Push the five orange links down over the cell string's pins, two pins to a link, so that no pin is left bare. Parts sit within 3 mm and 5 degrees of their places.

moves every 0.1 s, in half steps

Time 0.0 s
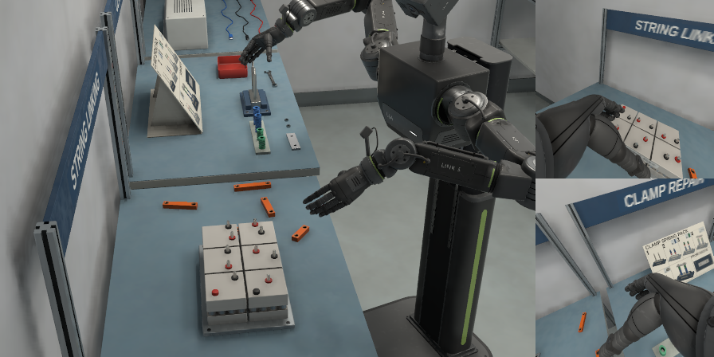C530 R489690750468562428417518552081t513490603i518589604m503589605r489590602l476588586e587664810 L527707588443564552564494577081t513510603i518411604m503411605r489410602l476412586e640691566

R502498501 L502498501
R502494501 L502494501
R502484501e500484500 L502484501e500484500
R503468500e500468500 L503468500e502468501
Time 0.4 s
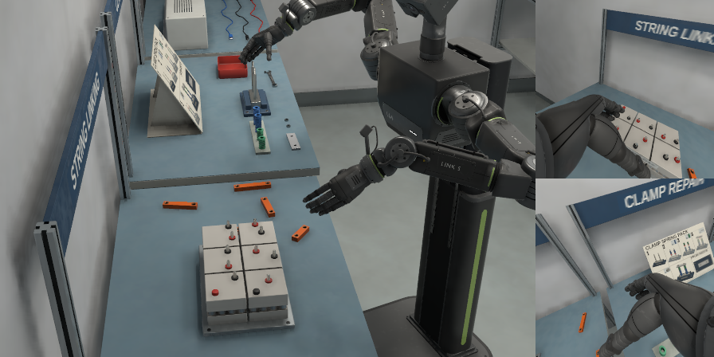C530 R489688750469562428417518552081t513490603i518589604m503589605r489590602l476588586e587663810 L527705588444564552564494577081t513510603i518411604m503411605r489410602l476412586e640690566

R503452500e500454500 L503452500e502452501
R504438501e500450500 L504438501e500450500
R503436503e500448500 L502436501e498448499
R502440501e500448500 L502440501e498448499
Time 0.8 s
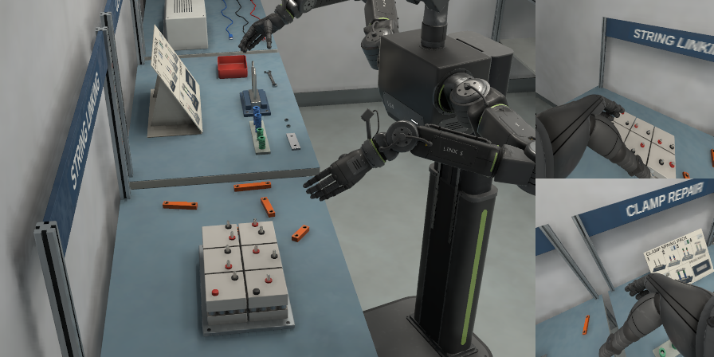C530 R489678750469562428417518552081t513490603i518589604m503589605r489590602l476588586e587655810 L527695587443564552564494577081t513510603i518411604m503411605r489410602l476412586e640682566

R502448501e500450500 L502448501e500450500
R502452501e500450500 L502450501e500450500
R503450500e500448500 L503450500e500450500
R503448500e500448500 L503446500e500448500
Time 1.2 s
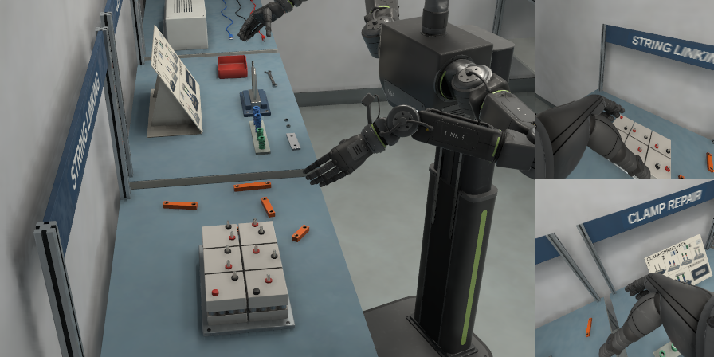C530 R489669750469562428417518552081t513490603i518589604m503589605r489590602l476588586e587646810 L527687587444564552564494577081t513510603i518411604m503411605r489410602l476412586e640673566

R503450500e500450500 L504450501e502448501
R503452503e500452500 L503452503e500450500
R503456503e502450501 L502456501e502450501
R502466501e502454501 L502466501e502456501
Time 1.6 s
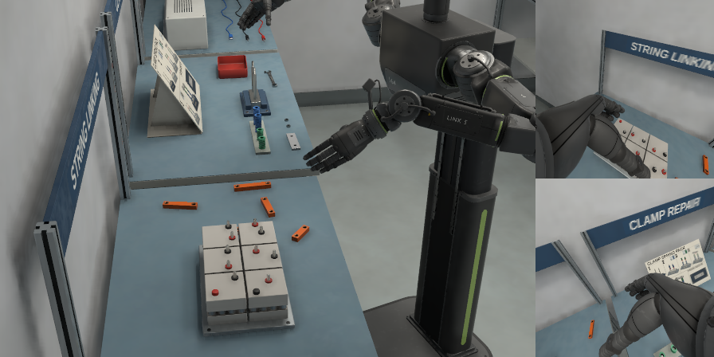C530 R489661750468562428417518552081t513490603i518589604m503589605r489590602l476588586e587637810 L527678588444564552564494577081t513510603i518411604m503411605r489410602l476412586e640664566

R502480501
hold
hold
hold
B500503501
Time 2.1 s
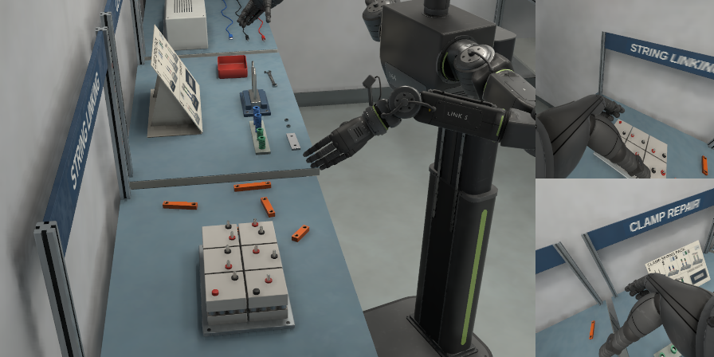C530 R489660750469562428417518552081t513490603i518589604m503589605r489590602l476588586e587634810 L527677588444564552564494577081t513510603i518411604m503411605r489410602l476412586e640661566

B501510502
B503519504
B504529506
B505538508
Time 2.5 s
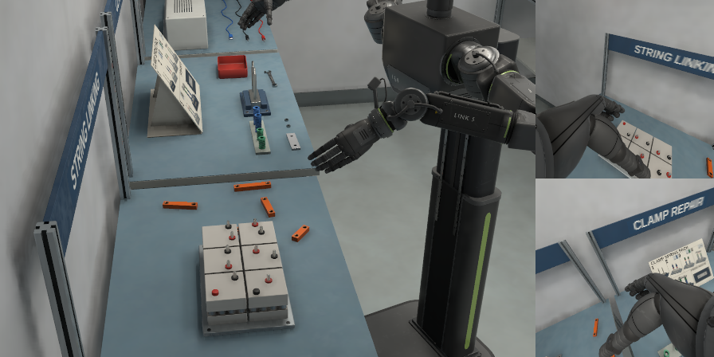C530 R490660743469561427416519551081t513490603i518589604m503589605r489590602l476588586e588634803 L530677581443564552563494577081t513510603i518411604m503411605r489410602l476412586e644661559

B506546509
B507552511
L503498500 B508557512
B508561512
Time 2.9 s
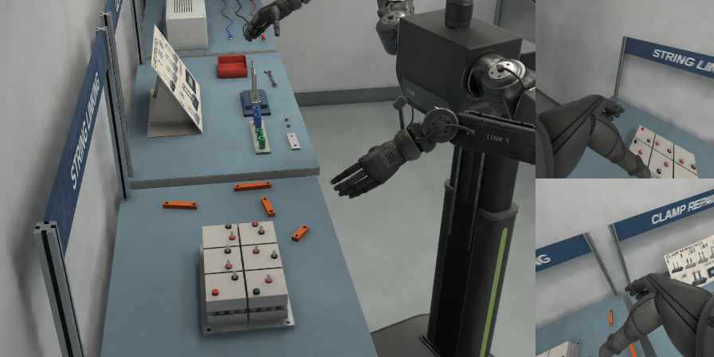C530 R496660717472562427415518549081t513490603i518589604m503589605r489590602l476588586e590634781 L541677556441564550561494579081t513510603i518411604m503411605r489410602l476412586e654661539

R503498500 B508564513
B508565513
B508563513
B508561513
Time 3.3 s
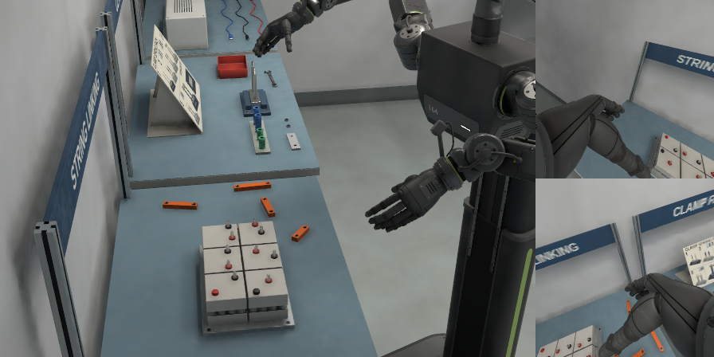C530 R503660685474562426413518545081t513490603i518589604m503589605r489590602l476588586e595634753 L554677526439564548558494582081t513510603i518411604m503411605r489410602l476412586e668661514

B507557512
B507551510
B506544509
B505537508
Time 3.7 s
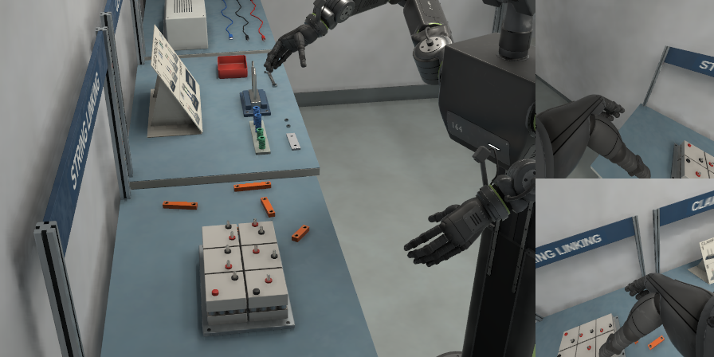C530 R510660659477562425411518543081t513490603i518589604m503589605r489590602l476588586e600634730 L566677502438564546555493583081t513510603i518411604m503411605r489410602l476412586e681661494

B503528506
B502518504
B501508502
hold
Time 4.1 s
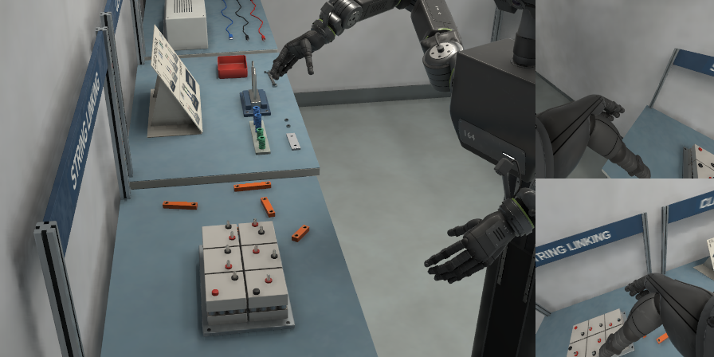C530 R513659649478562425411518541081t513490603i518589604m503589605r489590602l476588586e602634722 L572677493437563545554493584081t513510603i518411604m503411605r489410602l476412586e686661486

hold
hold
hold
hold
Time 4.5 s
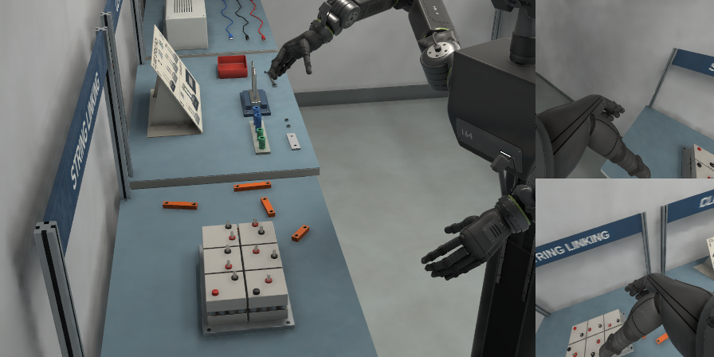C530 R512660651478562424411519541081t513490603i518589604m503589605r489590602l476588586e602634722 L571677494437564545554494584081t513510603i518411604m503411605r489410602l476412586e686661486

hold
hold
hold
hold
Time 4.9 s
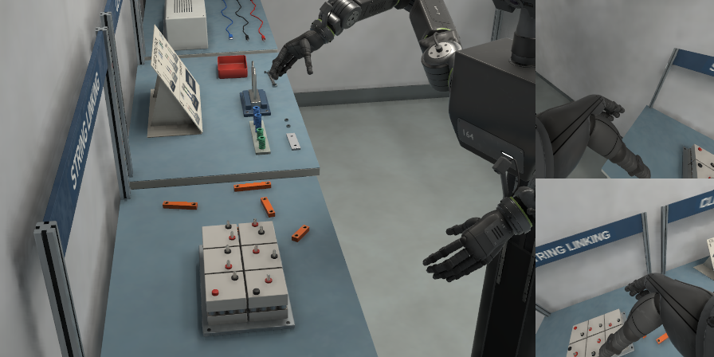C530 R513660650478562425411518541081t513490603i518589604m503589605r489590602l476588586e602634722 L571677494437564545554494584081t513510603i518411604m503411605r489410602l476412586e686661486

hold
Ri501500500r500487501l500496502
Ri502500500m501500500r500463494l502476506
Rm502500500r502448471l505451493
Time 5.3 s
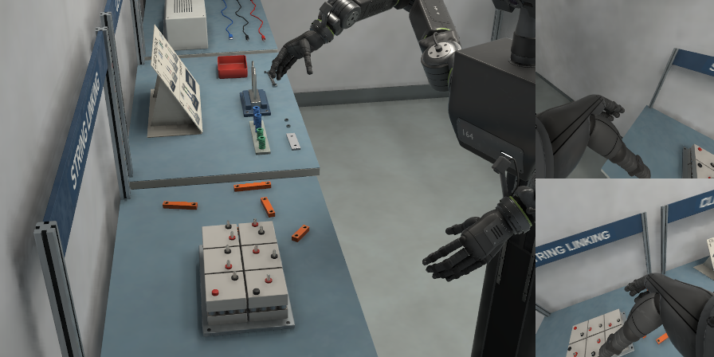C530 R513660650478562425411518541081t513490603i519589604m504589605r489573603l477580589e602634722 L571677494437564545554494584081t513510603i518411604m503411605r489410602l476412586e686661486

Rr502460456l506451469
Rr502484464l504473462
Rr501497484l501494472
Rl500500491
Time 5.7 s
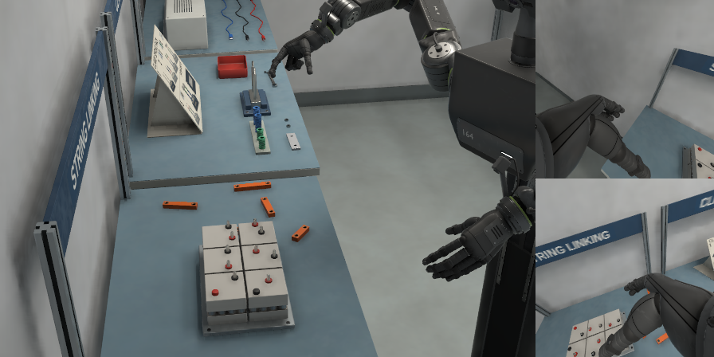C530 R513660650478562425411518541081t513489603i520589604m505589605r492534559l482532554e602634722 L571677494437564545554494584081t513510603i518411604m503411605r489410602l476412586e686661486

R502500501t500501500i500496501m500498500r500500496l500500496
R498518512501502498500t500507501i500490501m500493500
R491540524504508498500t500512501i500486501m500488500l500501498
R484570541509516495500t500515501i500488500m500488500
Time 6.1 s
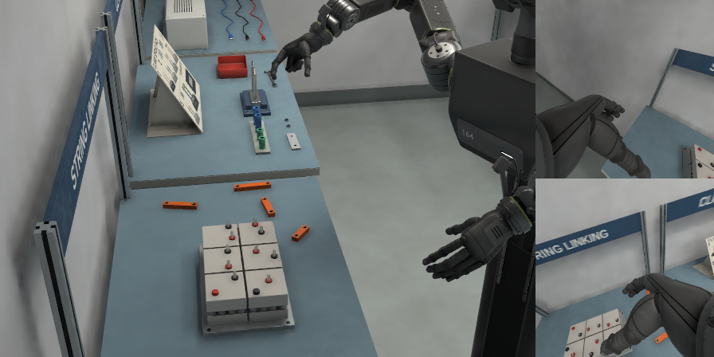C530 R512663652477563425412519543072t513496604i520579606m505582605r492534556l482533550e602634722 L571677494437564545554494584081t513510603i518411604m503411605r489410602l476412586e686661486

R477594554513524493500t500513500i500489500m500488500
R474610561516528490500t500512500i500489500m500488500
R471616564519530490500t500507500i500496500m500489500
R471616564520532488500t500506500i500495500m500495500
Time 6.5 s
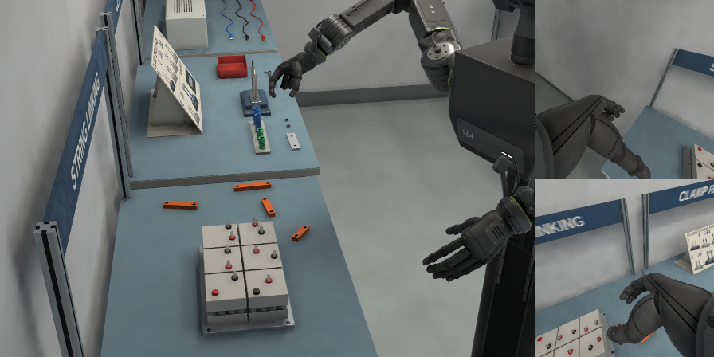C530 R507681662470570435420519557043t513511605i520566606m505567605r492534555l482533550e599633722 L571677494437564545554494584081t513510603i518411604m503411605r489410602l476412586e686661486

R471616564520532488500t500504500m500496500
R471616564520534488500t500508499i500494499m500496499
R471618564519534490500t500499500i500499500m500499500
R471618564520534491500t500499500
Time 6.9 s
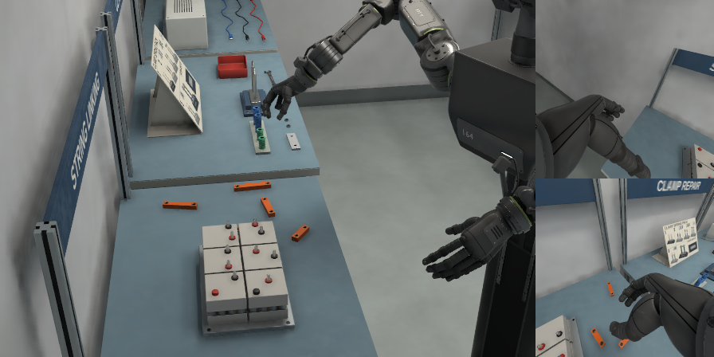C530 R501701673465579449434517573033t513517604i520562605m505563605r492534555l482533550e589638722 L571677494437564545554494584081t513510603i518411604m503411605r489410602l476412586e686661486

R471618564520532491500t500498500m500501500
R471618561522532489500
R471618561520532488500
R471618561520534488500
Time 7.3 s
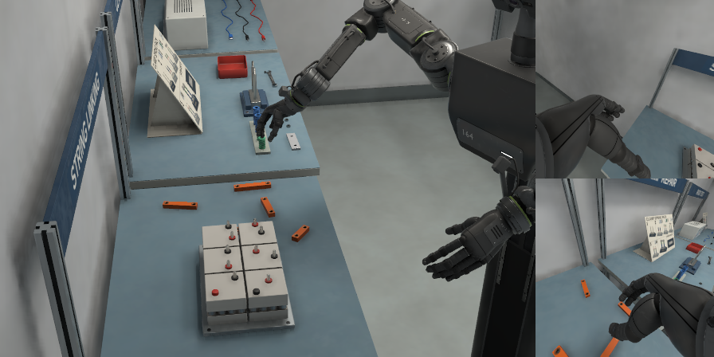C530 R496722685462586466449511585036t513515604i520563606m505564605r492534555l482533550e577646720 L571677494437564545554494584081t513510603i518411604m503411605r489410602l476412586e686661486

R471618561519534490500
R471618561520532491500
R472620560522532489500
R472618557520532488500
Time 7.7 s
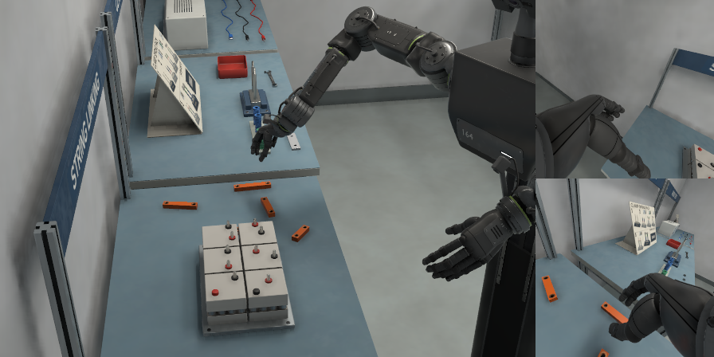C530 R490743696463591483467504594036t513515604i520563606m505564605r492534555l482533550e565658714 L571677494437564545554494584081t513510603i518411604m503411605r489410602l476412586e686661486

R472616554519532490500
R478602546516526493500
R484584536512520494500
R492554522
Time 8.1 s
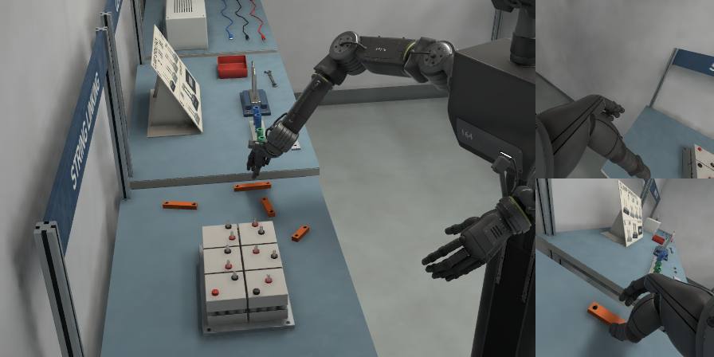C530 R486762705467594497482497598036t513515604i520563606m505564605r492534555l482533550e556671706 L571677494437564545554494584081t513510603i518411604m503411605r489410602l476412586e686661486

R497526510
hold
R503500500
hold
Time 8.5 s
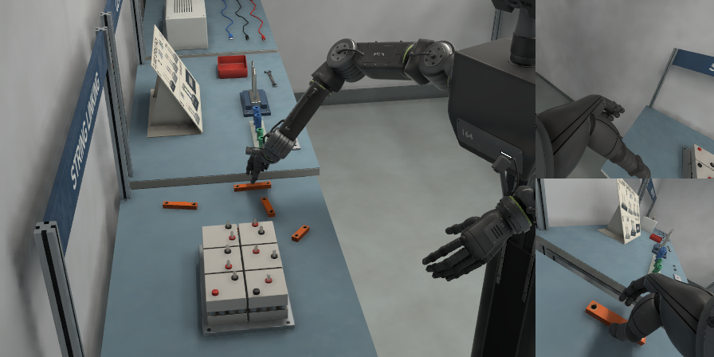C530 R485765706467595499484495599036t513515604i520563606m505564605r492534555l482533550e554674704 L571677494437564545554494584081t513510603i518411604m503411605r489410602l476412586e686661486

hold
hold
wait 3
R504510501
R504522501t500502500i500499499m500498500
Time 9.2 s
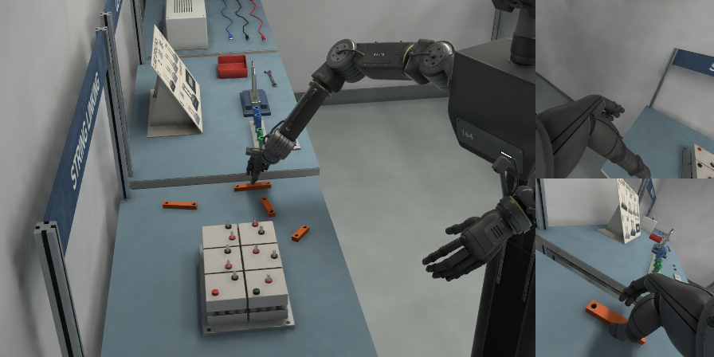C530 R485766706467594499484495599036t513515604i520563606m505564605r492534555l482533550e554675704 L571677494437564545554494584081t513510603i518411604m503411605r489410602l476412586e686661486

R504532501t500507499i500496499m500497499
R503530500t500502500i500497500m500499500
R503524500502500501500t500506501i500493501m500494501
R503516500t500503501i500496501m500491501
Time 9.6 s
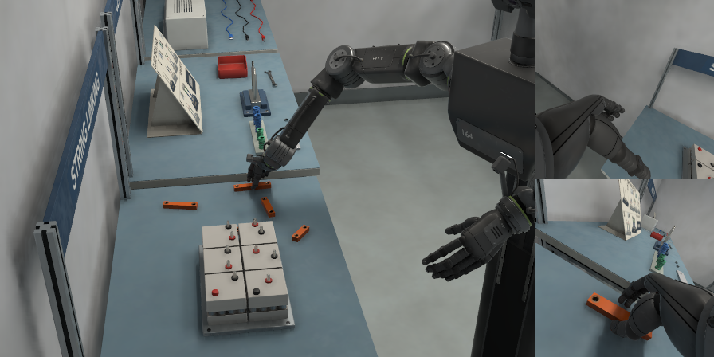C530 R485771706467594499484495599025t513520605i520557606m505559605r492534555l482533550e553678702 L571677494437564545554494584081t513510603i518411604m503411605r489410602l476412586e686661486

R503510500i500495500m500495500
Rt500505500i500496500m500495500
Rt501514496i499492497m500494497r500500499l500500499
Rt503529488i498485494m499486494r500500497l500500498
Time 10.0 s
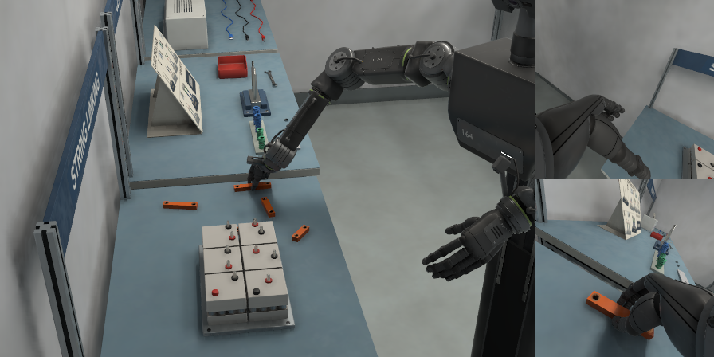C530 R485772706467594500484495599015t513526604i519553605m505553605r492534555l482533549e553679701 L571677494437564545554494584081t513510603i518411604m503411605r489410602l476412586e686661486

Rt503529487i498484494m499486493l501500498
R502492501t503528487l501500498
R503484500i498484494r500500498l501501498
R503474500t502525489i498485495m500488495r500500498
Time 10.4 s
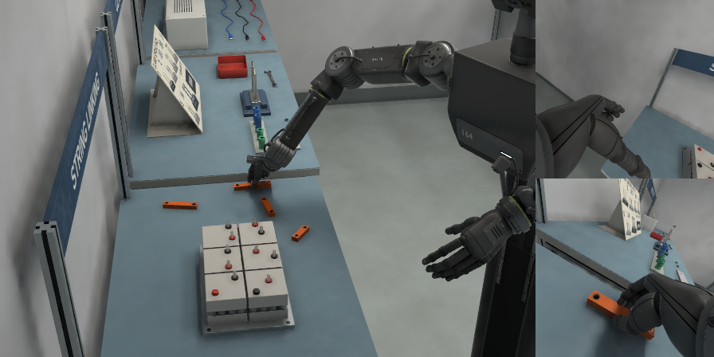C530 R485771706467594500484495599013t513527604i520553605m504552604r492534552l483534547e553679702 L571677494437564545554494584081t513510603i518411604m503411605r489410602l476412586e686661486

R503462500t502520492i498488496m500490496r500500498l500500498
R502454501t501516494i499490497m501493497r500500498l500500498
R502462501t501511497i499493498m501495498r500500498
Rt500507498i500495499m500496499r500500498l500500498
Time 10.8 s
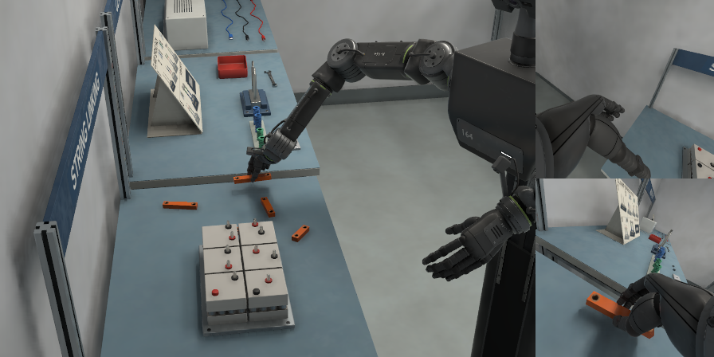C530 R486765706467594500484495599015t513526604i520553605m506553605r492534549l482534545e555674704 L571677494437564545554494584081t513510603i518411604m503411605r489410602l476412586e686661486

Rt500506498i499496499m500497499r500501498l500501498
Rt500505498m500498499l500501499
Rm500497499
R504494498t501511497i499494498m499495498r500501500
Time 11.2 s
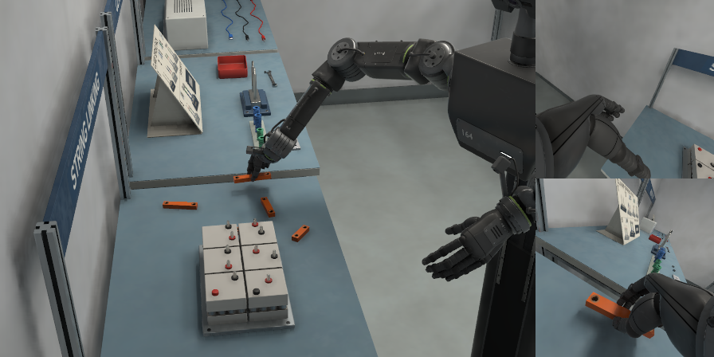C530 R485764706467594500484495599016t512524604i519552605m506553605r492535548l482535543e555674705 L571677494437564545554494584081t513510603i518411604m503411605r489410602l476412586e686661486

R503470493500496500500t502518494i499491497m499492497
R505442481500488500500t504526489i498487495m499488494
R505422455500478500500t504526489
R510416428500470500500t503525490i498486495r499501499
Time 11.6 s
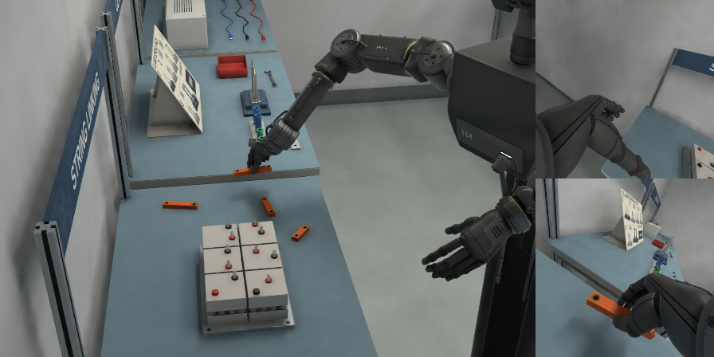C530 R486755701467594497476494597013t513526604i519552605m505552604r492536548l482535543e557669708 L571677494437564545554494584081t513510603i518411604m503411605r489410602l476412586e686661486

R513424405500468500500i499486495
R513436392500466500500t503523491i499487495m500490495
R513450382498464499500t502520493i499489496m500491497
R511460378498464499500t502516495i499491497m500493498
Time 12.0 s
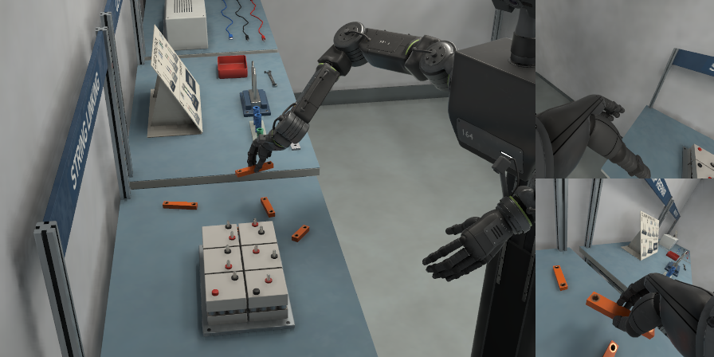C530 R488744683469594491457494590014t513526604i520552605m505552605r491536547l482535543e559665710 L571677494437564545554494584081t513510603i518411604m503411605r489410602l476412586e686661486

R514468375497464500500t502514496i499492498m500494498
R515474373499464502500t501512497i499494498m500495498
R515478373499464502500t501509497i499495498m500496498e472516475
R514482372500464500500t501507498i500496499m500497499
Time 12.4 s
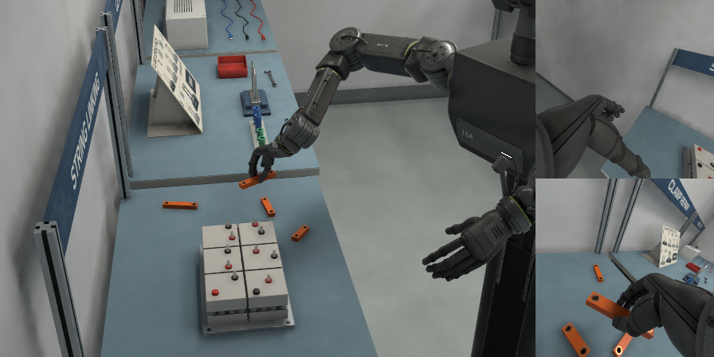C530 R490740660471594484439495579015t513525604i520552605m505552605r491536547l482535543e555667707 L571677494437564545554494584081t513510603i518411604m503411605r489410602l476412586e686661486

R514484372498464499500t501506498i500497499m500498499
R514488372498464499500t501511497i499495498m500496498r500500501
R515492373500464500500t502516495i499492497m500493497
R514494375499464502500t502520493i498490497m499491496r501500500
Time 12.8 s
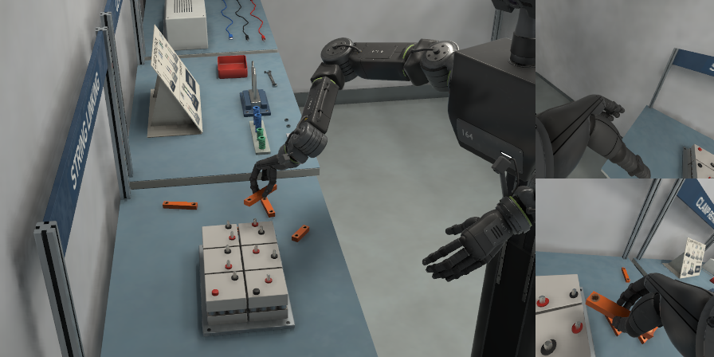C530 R493739638476595478423495564014t513525604i520552605m506552605r491536548l482535543e549672699 L571677494437564545554494584081t513510603i518411604m503411605r489410602l476412586e686661486

R514494372499464502500t503523491i498488496m499490495r500500499
R514496372497464500500
R514500372498464499500t503522492m500490496e461528430
R515504373498464499500t502521492m500491496e464526427
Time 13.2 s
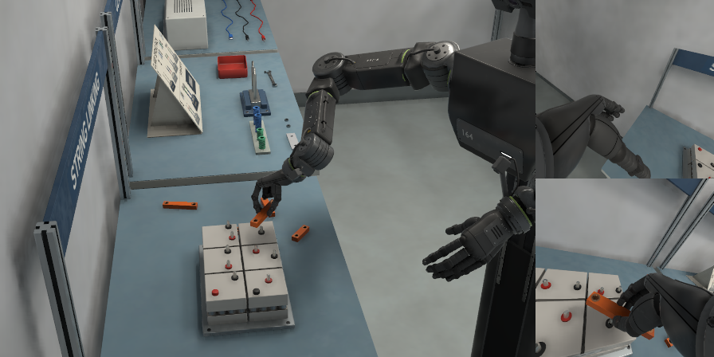C530 R495739615481595473411495546014t513526604i519552605m505552605r491536547l482535543e543678689 L571677494437564545554494584081t513510603i518411604m503411605r489410602l476412586e686661486

R514504375500466500500t502519493i499489496e465524423
R514508375499466502500t502517494i499491497m500493497e470526419
R513510376499466502500t502514496i499492498m500494498
R512514384499466502500t502513496i499493498
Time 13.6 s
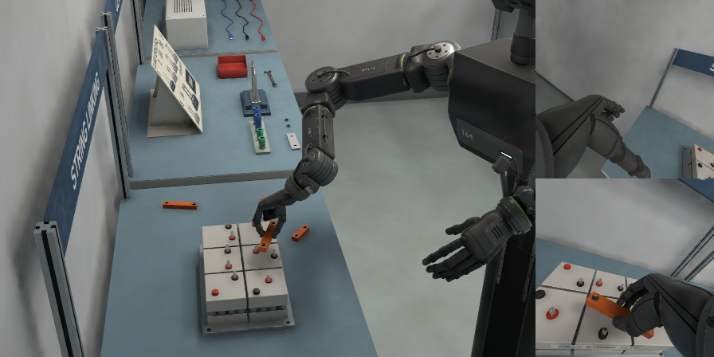C530 R497740593487595470404495527014t513525604i520552605m506552605r491536547l482535543e537682675 L571677494437564545554494584081t513510603i518411604m503411605r489410602l476412586e686660486

R511518404499474502500t501512497i499493498m499495498
R510518428500482500500t501510497i499494498m499496498
R507514459498490499500t501508498i499495499
R504506483m500497499
